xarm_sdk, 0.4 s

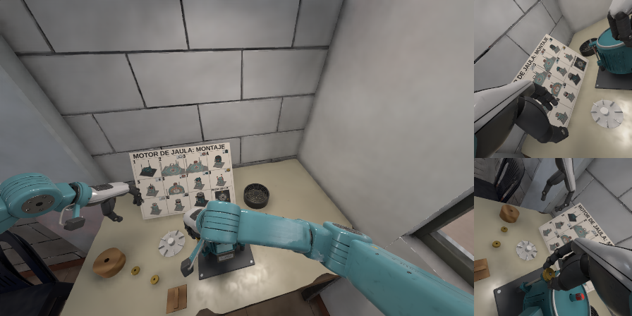R 358 100 956, 0 0 -100, 75 66 0, 2, tips 2 34 125, 28 58 126, 7 44 70. L 434 332 987, 0 0 -100, -91 42 0, 48, tips 15 -16 125, 24 -78 125, 6 -79 126. Base. Camera 135 -3 1432, 77 -3 -63, -4 -100 0
right.set_servo_cartesian([358.5, 99.7, 955.7, -179.7, 0.0, 131.2])
right.set_gripper_position(15)
right.move_thumb(2.0, 34.3, 124.6)
right.move_index(27.9, 57.9, 125.6)
right.move_middle(6.8, 44.3, 70.1)
left.set_servo_cartesian([433.9, 331.6, 987.4, -179.7, 0.1, -115.1])
left.set_gripper_position(421)
left.move_thumb(14.8, -15.8, 124.5)
left.move_index(23.7, -78.1, 125.3)
left.move_middle(6.0, -78.5, 125.7)
base.move(0.0, 0.0, 0.0)

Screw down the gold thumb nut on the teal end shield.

right.set_servo_cartesian([358.6, 99.8, 955.7, -179.7, 0.1, 131.2])
right.set_gripper_position(0)
right.move_thumb(12.9, 38.7, 122.9)
right.move_index(21.3, 53.1, 122.8)
right.move_middle(6.8, 44.2, 69.4)
left.set_servo_cartesian([434.0, 331.7, 987.3, -179.7, 0.1, -115.1])
left.set_gripper_position(424)
left.move_thumb(15.0, -15.5, 124.5)
left.move_index(23.5, -78.0, 125.6)
left.move_middle(5.9, -78.7, 125.8)
